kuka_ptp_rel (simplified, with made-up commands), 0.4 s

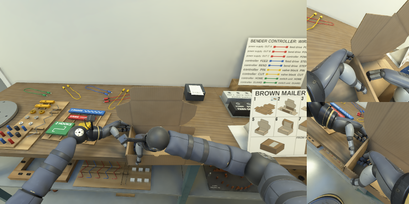R joints 55 19 -74 106 36 -77 75, 473 68 913, -17 26 -95, 97 20 -12, 55, tips 14 11 124, 18 79 124, 4 82 125, -12 82 122, -27 85 109. L joints 25 31 -24 87 91 -53 20, 565 97 938, -21 -89 -41, -98 19 8, 96, tips 9 18 120, 21 -96 127, 4 -106 125, -12 -107 121, -28 -104 102. Torso joints 731. Base. Camera 136 -1 1456, 79 -1 -61, -1 -100 0

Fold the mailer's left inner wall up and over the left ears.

R: PTP_REL {A1 0.02, A2 -0.06, A3 -0.01, A4 0.02, A5 -0.02, A6 -0.06, A7 0.05}
R: GRIP(52.0)
R: SET_index({index_x 2.1, index_y 1.1, index_z 0.6})
L: PTP_REL {A1 -0.09, A2 0.04, A3 0.07, A4 0.11, A5 0.00, A6 -0.01, A7 0.02}
L: GRIP(87.7)
L: SET_thumb({thumb_x 3.6, thumb_y -3.0, thumb_z 1.3})
L: SET_index({index_x 0.0, index_y -1.5, index_z -0.6})
